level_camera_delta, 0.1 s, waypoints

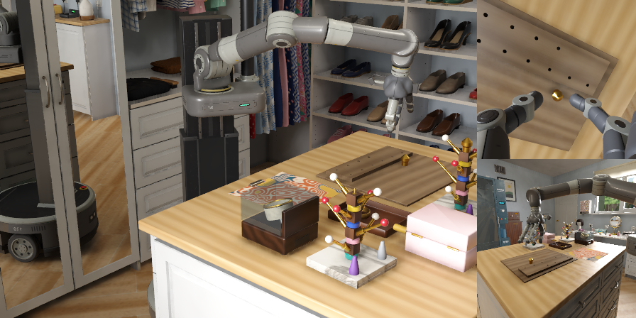R 519 660 2161, -4 99 13, 44 -10 89, 39, tips 0 -32 176, 30 122 159, 0 30 178, -30 122 160. Base. Camera 823, -1 34 94, 100 2 0

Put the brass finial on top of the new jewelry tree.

R517521501494491497501t500500500i500504496m500500500r500504496 B500500501
